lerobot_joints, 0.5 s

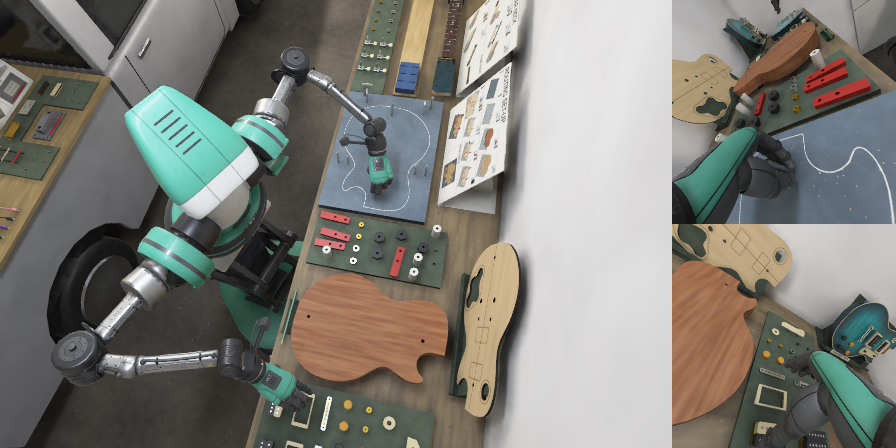R joints 18 108 -4 128 82 -55 44, 455 -322 148, 0 0 -100, 100 0 0, 96, tips 15 -12 123, 21 106 124, 4 106 125, -13 107 122, -28 104 102. L joints 86 108 -91 122 118 -50 -53, 359 357 28, 1 -2 -100, -59 81 -3, 1, tips 15 -38 125, 24 -54 125, 7 -54 126, -10 -41 60, -21 -40 54. Torso joints 229. Base. Camera 689 -305 1303, -27 34 -90, 87 49 -8
{"right_j1.pos": 17.7, "right_j2.pos": 107.8, "right_j3.pos": -4.4, "right_j4.pos": 127.9, "right_j5.pos": 82.3, "right_j6.pos": -54.5, "right_j7.pos": 44.1, "right_grip.pos": 100, "right_thumb_x.pos": 14.9, "right_thumb_y.pos": -11.9, "right_thumb_z.pos": 123.1, "right_index_x.pos": 21.1, "right_index_y.pos": 105.6, "right_index_z.pos": 124.2, "right_middle_x.pos": 3.9, "right_middle_y.pos": 106.2, "right_middle_z.pos": 125.3, "right_ring_x.pos": -12.6, "right_ring_y.pos": 106.7, "right_ring_z.pos": 121.6, "right_little_x.pos": -28.2, "right_little_y.pos": 104.3, "right_little_z.pos": 102.2, "left_j1.pos": 86.0, "left_j2.pos": 107.9, "left_j3.pos": -90.7, "left_j4.pos": 122.3, "left_j5.pos": 117.6, "left_j6.pos": -50.5, "left_j7.pos": -53.5, "left_grip.pos": 1, "left_thumb_x.pos": 15.5, "left_thumb_y.pos": -38.2, "left_thumb_z.pos": 125.0, "left_index_x.pos": 24.2, "left_index_y.pos": -54.3, "left_index_z.pos": 125.2, "left_middle_x.pos": 6.5, "left_middle_y.pos": -53.7, "left_middle_z.pos": 126.0, "left_ring_x.pos": -10.3, "left_ring_y.pos": -41.3, "left_ring_z.pos": 59.6, "left_little_x.pos": -21.2, "left_little_y.pos": -40.2, "left_little_z.pos": 54.0, "t1.pos": 228.9, "forward.pos": 0.0, "left.pos": 0.0, "turn_left.pos": 0.0}

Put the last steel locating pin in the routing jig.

{"right_j1.pos": 17.7, "right_j2.pos": 107.8, "right_j3.pos": -4.4, "right_j4.pos": 127.9, "right_j5.pos": 82.3, "right_j6.pos": -54.5, "right_j7.pos": 44.1, "right_grip.pos": 100, "right_thumb_x.pos": 14.9, "right_thumb_y.pos": -11.9, "right_thumb_z.pos": 123.1, "right_index_x.pos": 21.1, "right_index_y.pos": 105.6, "right_index_z.pos": 124.3, "right_middle_x.pos": 3.9, "right_middle_y.pos": 106.2, "right_middle_z.pos": 125.3, "right_ring_x.pos": -12.6, "right_ring_y.pos": 106.7, "right_ring_z.pos": 121.6, "right_little_x.pos": -28.2, "right_little_y.pos": 104.3, "right_little_z.pos": 102.2, "left_j1.pos": 86.0, "left_j2.pos": 107.9, "left_j3.pos": -90.7, "left_j4.pos": 122.2, "left_j5.pos": 117.6, "left_j6.pos": -50.4, "left_j7.pos": -53.5, "left_grip.pos": 6, "left_thumb_x.pos": 15.8, "left_thumb_y.pos": -35.8, "left_thumb_z.pos": 125.1, "left_index_x.pos": 24.5, "left_index_y.pos": -57.5, "left_index_z.pos": 125.5, "left_middle_x.pos": 6.6, "left_middle_y.pos": -57.3, "left_middle_z.pos": 126.4, "left_ring_x.pos": -10.4, "left_ring_y.pos": -41.3, "left_ring_z.pos": 59.6, "left_little_x.pos": -20.7, "left_little_y.pos": -40.2, "left_little_z.pos": 54.0, "t1.pos": 228.9, "forward.pos": 0.0, "left.pos": 0.0, "turn_left.pos": 0.0}
